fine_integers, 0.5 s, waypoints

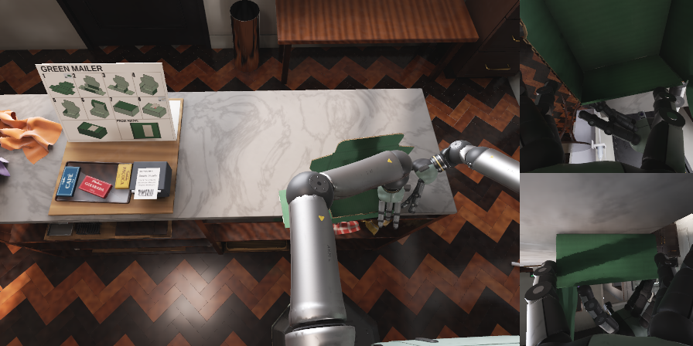R 581 -166 900, -26 77 -59, -95 -32 0, 126, tips 0 -79 143, 23 103 129, 0 74 147, -23 102 129. L 535 -126 931, 5 -32 -95, 97 -19 12, 126, tips 0 76 145, 23 -102 129, 0 -74 147, -23 -102 129. Base. Camera 200 338 1940, 40 -2 -92, -4 -100 1
58131,-16581,89970,-19573,14047,10005,12610,0,-7856,14325,2303,10269,12914,0,7361,14693,-2303,10249,12915,53475,-12590,93065,22150,17883,-2308,12610,0,7582,14481,2303,-10232,12919,0,-7408,14666,-2303,-10245,12891,0,0,0

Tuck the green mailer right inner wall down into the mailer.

57446,-16769,89901,-19588,14011,10059,11885,0,-6644,14861,2303,10222,12941,0,7351,14708,-2303,10210,12945,53476,-12207,92523,22300,18523,-2774,11315,0,5977,15022,2303,-10221,12839,0,-7413,14673,-2303,-10251,12883,-9,-6,-1
